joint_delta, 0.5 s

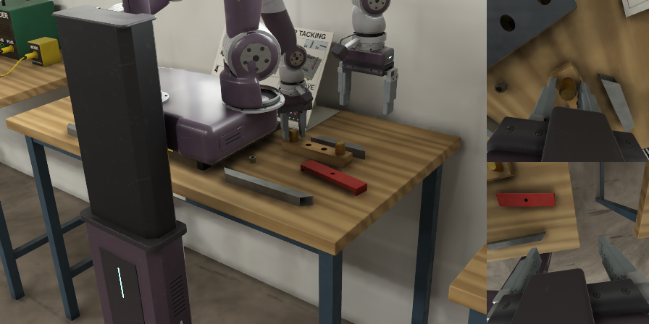R joints 41 -1 19 131 0 31 -41, 245 -350 1118, -1 1 -100, 0 -100 -1, 94. L joints -33 49 24 85 -1 22 83, 413 -36 911, 1 0 -100, 76 -65 0, 37. Torso joints 834. Base. Camera -872 -970 1603, 68 59 -44, 64 -77 -5

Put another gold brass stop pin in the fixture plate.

L499506499495499501501463
